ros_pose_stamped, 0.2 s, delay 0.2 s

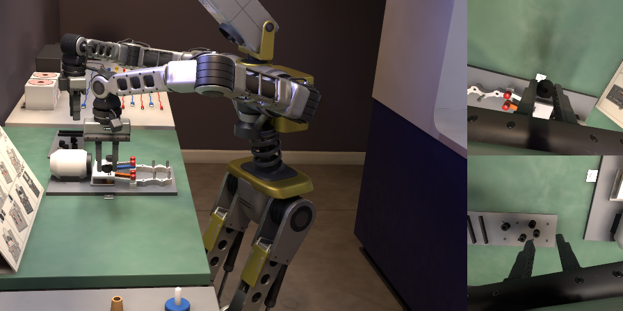R 440 -340 1032, 0 0 -100, 15 99 0, 35. L 484 20 997, 0 0 -100, 93 -37 0, 26. Base. Camera 1033 1367 1547, -54 -78 -33, -83 55 7
right_pose: {position: {x: 0.4395, y: -0.3401, z: 1.0323}, orientation: {x: -0.075, y: -0.997, z: 0.002, w: 0.000}}
right_gripper: {position: 0.0352}
left_pose: {position: {x: 0.4843, y: 0.0195, z: 0.9970}, orientation: {x: -0.826, y: -0.563, z: -0.003, w: 0.000}}
left_gripper: {position: 0.0257}
base: {forward: 0.0000, left: 0.0000, turn_left: 0.000}

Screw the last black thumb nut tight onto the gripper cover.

right_pose: {position: {x: 0.4395, y: -0.3400, z: 1.0323}, orientation: {x: -0.075, y: -0.997, z: 0.002, w: 0.000}}
left_pose: {position: {x: 0.4500, y: -0.0489, z: 0.9835}, orientation: {x: -0.749, y: -0.662, z: 0.000, w: -0.001}}
left_gripper: {position: 0.0151}
base: {forward: -0.0002, left: 0.0000, turn_left: 0.000}
